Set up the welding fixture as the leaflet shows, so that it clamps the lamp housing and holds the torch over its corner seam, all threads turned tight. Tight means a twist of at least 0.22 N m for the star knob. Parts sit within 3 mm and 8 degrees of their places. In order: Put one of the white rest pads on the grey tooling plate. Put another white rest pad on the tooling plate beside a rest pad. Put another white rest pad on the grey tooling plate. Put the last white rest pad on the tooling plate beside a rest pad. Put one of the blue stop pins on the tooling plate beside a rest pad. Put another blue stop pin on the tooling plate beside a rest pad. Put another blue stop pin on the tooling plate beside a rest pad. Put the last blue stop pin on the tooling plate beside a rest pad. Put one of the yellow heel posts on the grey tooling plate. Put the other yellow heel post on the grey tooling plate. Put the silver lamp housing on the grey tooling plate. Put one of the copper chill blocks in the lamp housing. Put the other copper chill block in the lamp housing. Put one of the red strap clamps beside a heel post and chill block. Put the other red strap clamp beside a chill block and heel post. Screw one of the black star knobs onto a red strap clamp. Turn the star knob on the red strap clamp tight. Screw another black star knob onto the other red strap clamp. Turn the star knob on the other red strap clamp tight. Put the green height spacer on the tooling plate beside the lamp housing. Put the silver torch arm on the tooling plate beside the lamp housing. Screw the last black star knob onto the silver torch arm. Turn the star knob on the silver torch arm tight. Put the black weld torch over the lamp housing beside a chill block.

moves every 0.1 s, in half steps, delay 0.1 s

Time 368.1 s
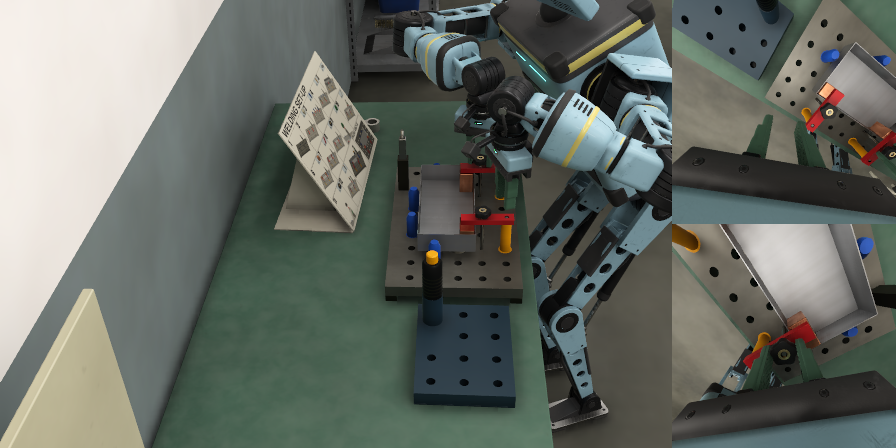C535 R567753660499600500416499554032e534703729 L567730588499600498478502598032e634704559

R500500500500600500500
R500500500500600500500
R501500498500602500500e501484503
R501500498500602500500
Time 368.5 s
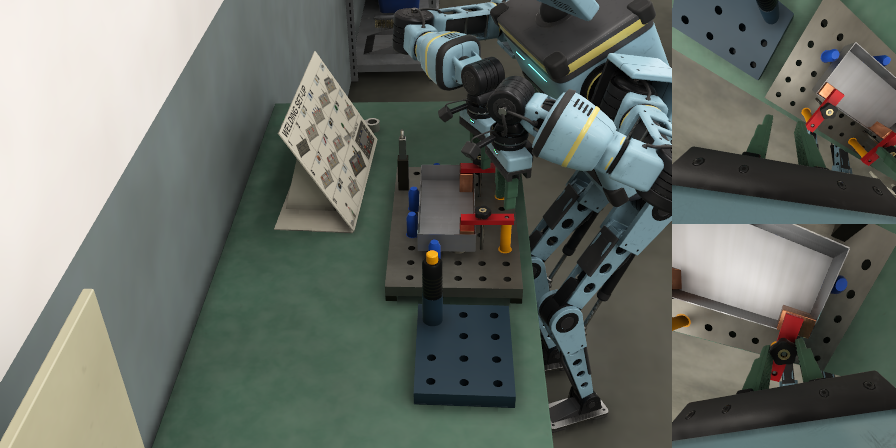C535 R567754660500600500477500597032e535700730 L567730588499600498478502598032e634704559

R501500498500602500500
R501500498500602500500
R501500498500602500500
R501500498500600500500
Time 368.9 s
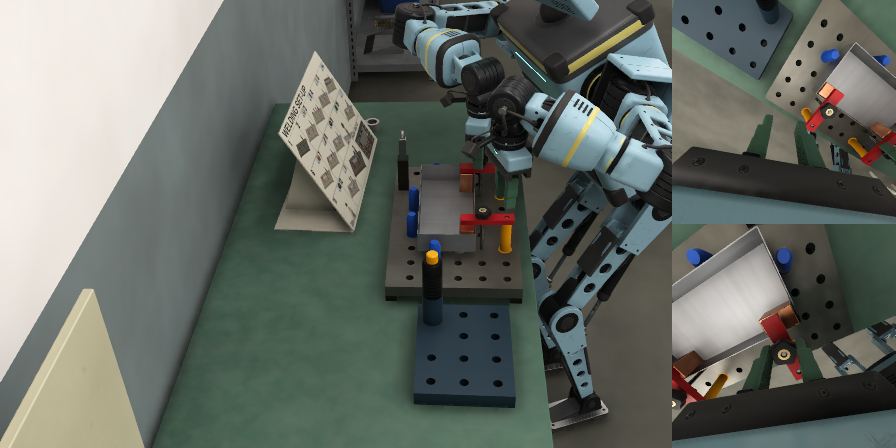C535 R567754660500600500552500586032e535698730 L567730588499600498478502598032e634704559

R501500498500602500500e503478503
R501500498500600500500
R501500498500602500500
R501498498500602500500
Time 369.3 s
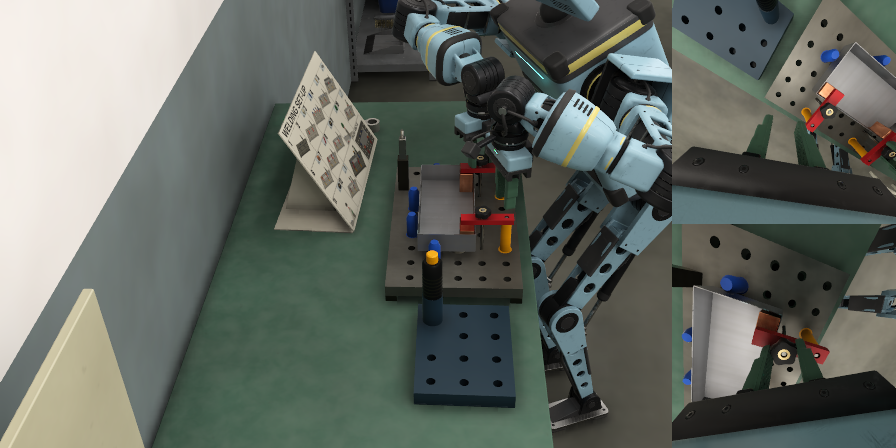C535 R567754660500600499597500525032e536694730 L567730588499600498478502598032e634704559

R501498498500602500500
R501498498500600500500
R501498498500600500500
R501498498500602500500
